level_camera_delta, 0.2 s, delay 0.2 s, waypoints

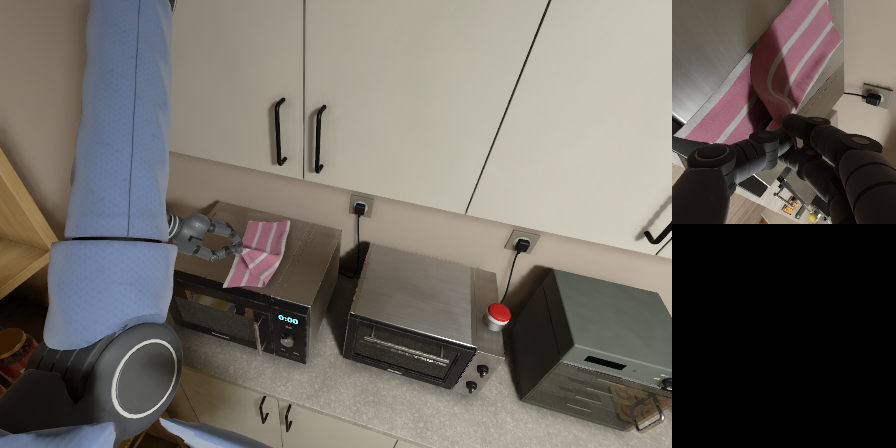R -247 712 709, 64 68 35, 49 -72 49, 0, tips 0 -3 176, 15 7 179, -15 3 177. Camera 1968, 4 65 76, 100 -7 0

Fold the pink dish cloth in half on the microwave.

R494543476498499498500t500527484i500475487m500480490
